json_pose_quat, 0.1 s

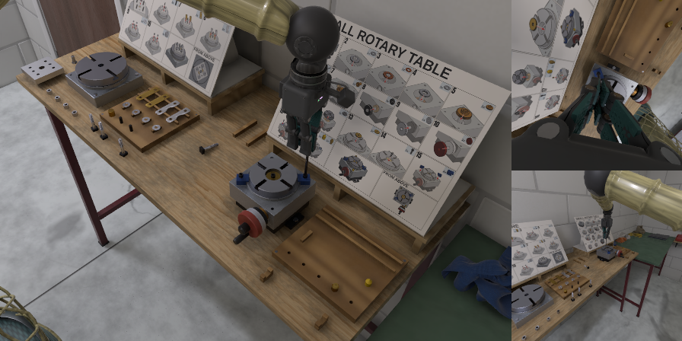R 753 -575 1040, 0 0 -100, -100 -6 0, 4. Base. Camera 181 -946 1650, 53 45 -71, 65 -76 0
{"arm": {"position": [0.753, -0.575, 1.040], "rotation": [0.001, -0.728, 0.685, 0.000], "gripper": 0.004}, "base": [0.000, 0.000, 0.000]}

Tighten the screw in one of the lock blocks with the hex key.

{"arm": {"position": [0.755, -0.575, 1.038], "rotation": [0.002, -0.682, 0.732, 0.000], "gripper": 0.000}}
